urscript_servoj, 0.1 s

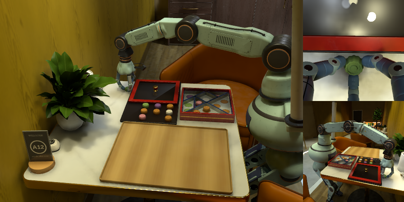R joints 10 67 36 2 67 -81, 660 -125 769, 0 0 -100, 34 94 0, 28, tips 0 -22 147, 20 12 147, -18 10 147. Torso joints 230. Base. Camera 93 1235 1538, 26 -82 -50, -96 -29 -2
servoj([0.1769, 1.1748, 0.6339, 0.0298, 1.1647, -1.4133])
rq_move(205)
set_thumb([0.000, -0.022, 0.147])
set_index([0.020, 0.012, 0.147])
set_middle([-0.018, 0.010, 0.147])
set_torso([0.230])
set_base([0.000, 0.000, 0.0000])

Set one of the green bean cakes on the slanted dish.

rq_move(234)
set_thumb([0.000, -0.017, 0.145])
set_index([0.013, 0.007, 0.145])
set_middle([-0.014, 0.008, 0.145])
